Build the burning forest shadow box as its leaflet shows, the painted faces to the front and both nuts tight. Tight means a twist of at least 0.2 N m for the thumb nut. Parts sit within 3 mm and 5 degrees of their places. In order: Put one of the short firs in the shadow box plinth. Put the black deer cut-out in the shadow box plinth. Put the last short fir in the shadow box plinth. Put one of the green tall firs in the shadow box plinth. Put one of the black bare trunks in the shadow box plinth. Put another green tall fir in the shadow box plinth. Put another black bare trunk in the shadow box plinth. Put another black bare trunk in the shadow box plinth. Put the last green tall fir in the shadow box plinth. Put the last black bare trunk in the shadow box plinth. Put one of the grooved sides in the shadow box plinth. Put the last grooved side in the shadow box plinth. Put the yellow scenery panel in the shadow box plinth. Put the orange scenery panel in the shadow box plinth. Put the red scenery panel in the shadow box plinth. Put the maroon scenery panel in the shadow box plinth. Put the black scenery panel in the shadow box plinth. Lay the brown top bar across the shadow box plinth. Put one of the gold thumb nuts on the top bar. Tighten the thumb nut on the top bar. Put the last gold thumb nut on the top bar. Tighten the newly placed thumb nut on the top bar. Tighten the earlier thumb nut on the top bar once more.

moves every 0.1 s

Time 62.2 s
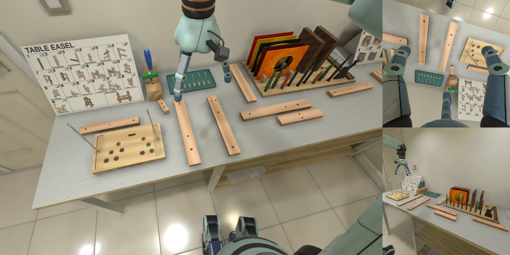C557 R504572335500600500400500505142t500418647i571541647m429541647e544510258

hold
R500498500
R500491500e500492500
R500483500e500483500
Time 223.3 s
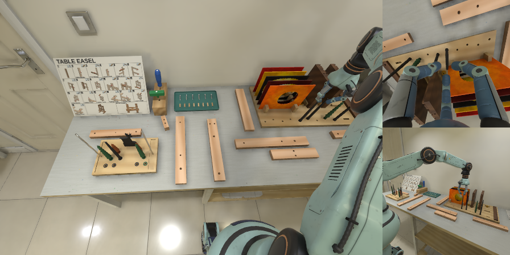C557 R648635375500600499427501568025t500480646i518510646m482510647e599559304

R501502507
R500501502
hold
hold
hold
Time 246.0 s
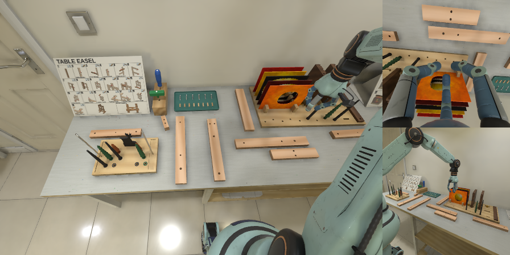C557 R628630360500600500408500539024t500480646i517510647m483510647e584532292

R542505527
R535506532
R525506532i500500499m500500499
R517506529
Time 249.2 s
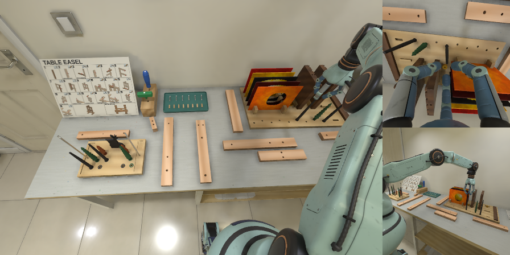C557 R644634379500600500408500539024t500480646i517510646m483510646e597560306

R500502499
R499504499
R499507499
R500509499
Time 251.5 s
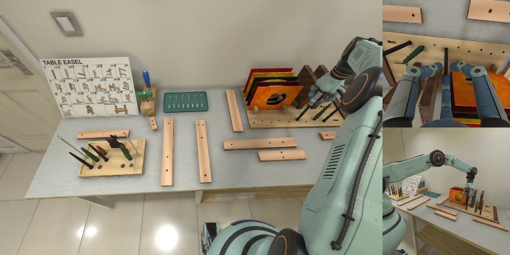C557 R644644378500600500408500539018t500483646i515508645m485508645e597562307

R501500500t500499500i501501501m499501501
Rt500503499i497498499m503498499
Rt500500501i501500502m499500502
Rt500502501i498499501m502499501
Rt500502501
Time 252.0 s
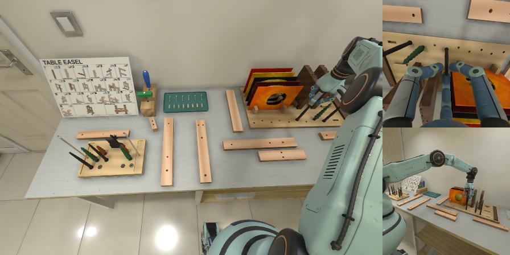C557 R644644378500600500408500539015t500485646i513507646m487507646e598562307

Rt500504501i497498501m503498501
Rt500504500i496498500m504498500
Rt500505500i496498500m504498500
Rt500505500i495497500m505497500
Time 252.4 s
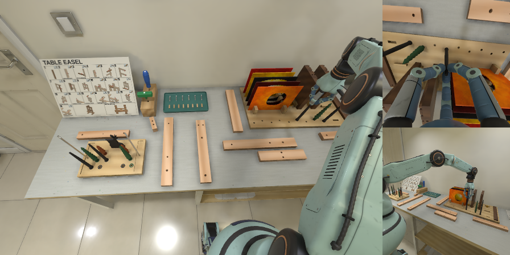C557 R644644378500600500408500539005t500490647i510505647m490506647e598562307

Rt500505500i496498500m504497500
Rt500504497i494496496m506496496
Rt500510494i486492490m514492490
Rt500515490i480488484m520488484
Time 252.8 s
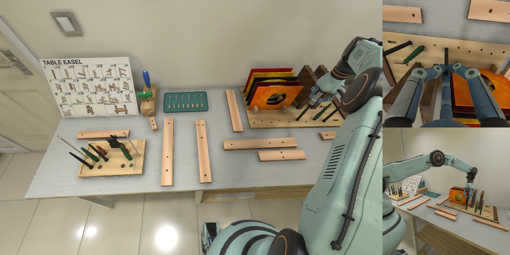C557 R644644378500600500408500539002t500491646i508504646m492504646e598562307

Ri481489486m519490486
hold
hold
R500499500
R500497500
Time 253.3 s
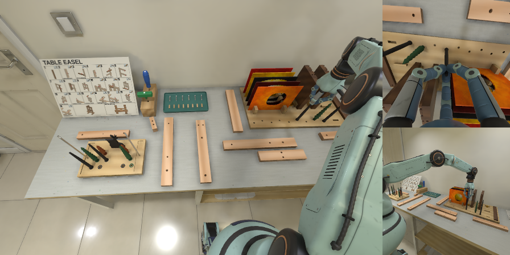C557 R644644378500600500408500539001t500492646i508504646m492504646e598562307

R500495500
R499493500
R499490499
R499489499
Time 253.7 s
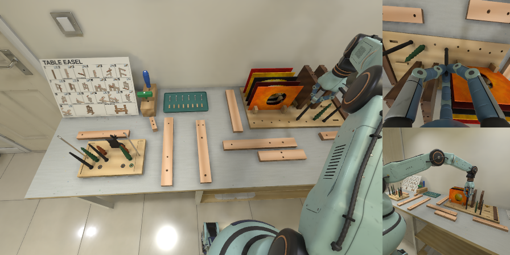C557 R644641378500600500408500539001t500492646i508504646m492504646e597561306

R500490500
R500491500
R501493500
R501496501
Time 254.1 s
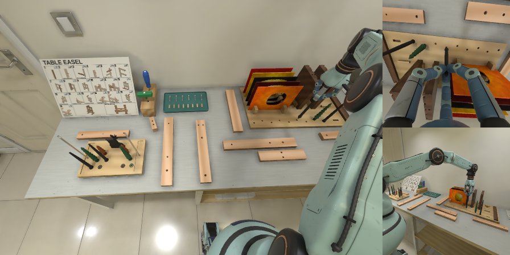C557 R644637378501600500408500539001t500492646i508504646m492504646e597559306

R500498501
hold
hold
hold
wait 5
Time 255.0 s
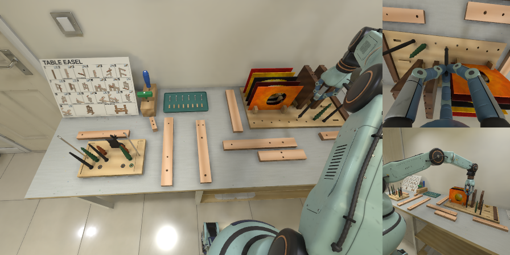C557 R644636378500600500408500539001t500492646i508504646m492504646e597560306

R499499494
R497497488
R494493480
R490491475
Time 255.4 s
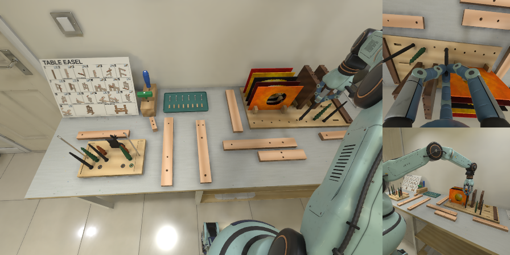C557 R642635372501600500408500539001t500492646i508504646m492504646e595552303

R480491470
R471493466
R466492464
R463492464
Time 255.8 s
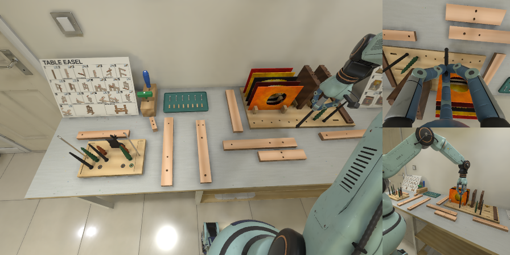C557 R629631357501600501408500539001t500492646i508504646m492504646e587534292

R460495466
R458498469
R456498471
R454499473499499501500
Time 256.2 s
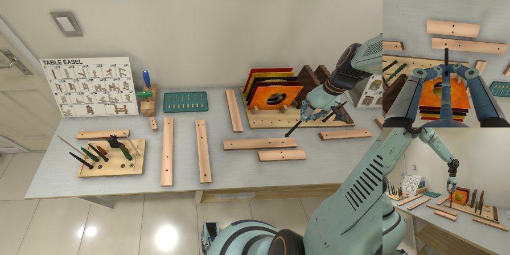C557 R613630345501600501408501539001t500492646i508504646m492504646e575521281

R453500477499498501500
R451500480
R449500481499499500500i482490487m519491487
R450500482499499500500
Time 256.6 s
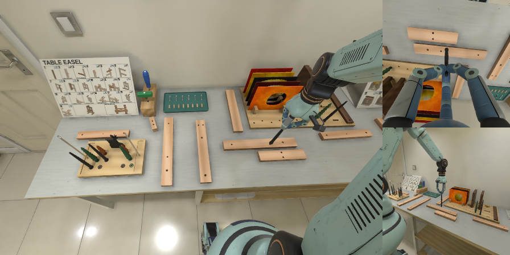C557 R589630335501600500407501537001t500492646i508504646m492504646e565514272

R450501483500498501500
R451501483
R451500483499499501500
R450499483499499501500
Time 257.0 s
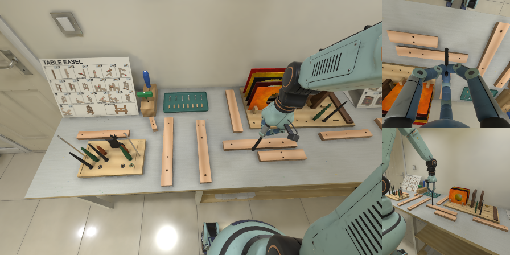C557 R570631329501600500406501535001t500492646i508504646m492504646e557510265

R450499484500498501500
R449499484
R449499483499499501500
R450500483499499501500
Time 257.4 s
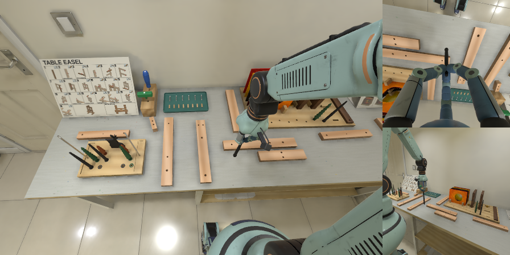C557 R545630320502600500406501533001t500492646i508504646m492504646e552508258

R451502483
R450502484500498501500
R449502485
R449502485499499501500
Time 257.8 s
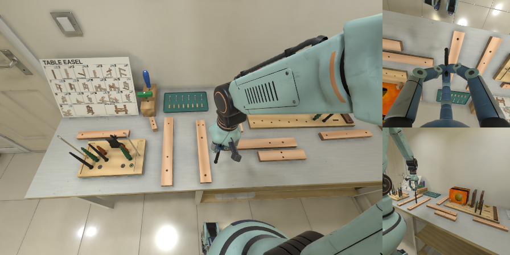C557 R523631313502600500405502531001t500492646i508504646m493504646e548507256

R448501485499499502500
R449500485499498502500
R449501484
R447503483500499501500
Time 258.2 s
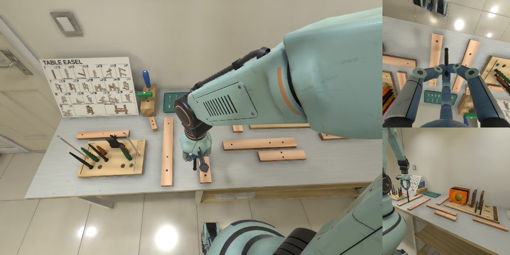C557 R501632306501600500404501529001t500492646i508504646m493504646e542508258

R447502485500498501500
R445499488
R446499491
R447500492
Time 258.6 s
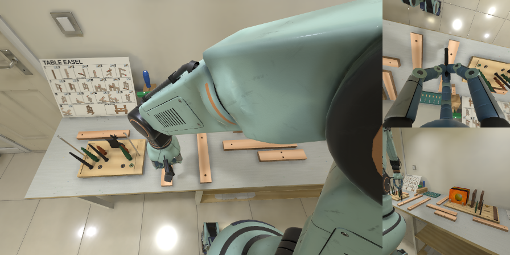C557 R478632301501600500404501528001t500492646i508504646m493505646e531511261

R447501494
R446501496
R447500498
R448499499
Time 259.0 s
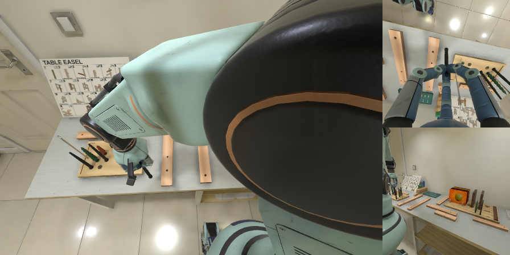C557 R459632299501600500404501528001t500492646i508504646m493505646e518517265

R448500498
R450502498
R448503497
R446503496
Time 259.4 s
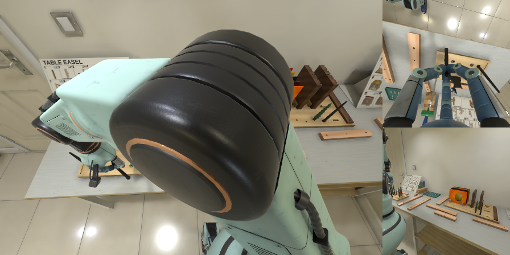C557 R436632299501600500404501528001t500492646i508504646m493505646e503526267

R446501496t500513492i481491487
R447500498
R449502500
R451505503
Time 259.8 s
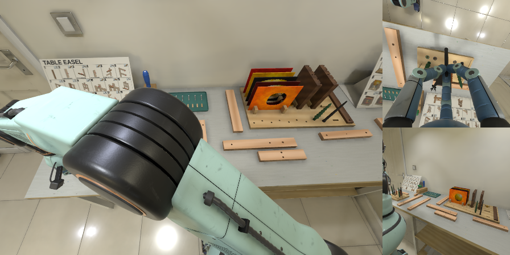C557 R410633298501600500404501528001t500492645i507504646m493505646e488540268

R461507514
R472508525
R482507531
R490506531
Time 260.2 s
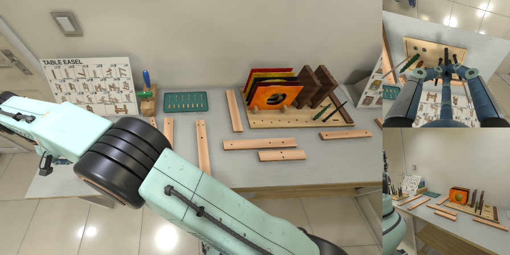C557 R400636307501600500404501528001t500492645i507504646m493505646e478558272

R495504524
R498502516
R499501508
hold
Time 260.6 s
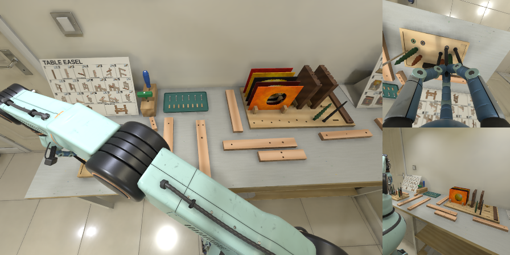C557 R398637314501600500404501528001t500492645i507504646m493505646e476566276

hold
R500500500
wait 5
R499500499
R499501498
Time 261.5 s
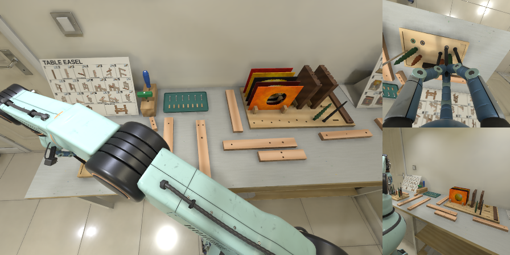C557 R398637314500600500404500528001t500492645i507504646m493505646e475566276

R500502498
R500502499
hold
hold
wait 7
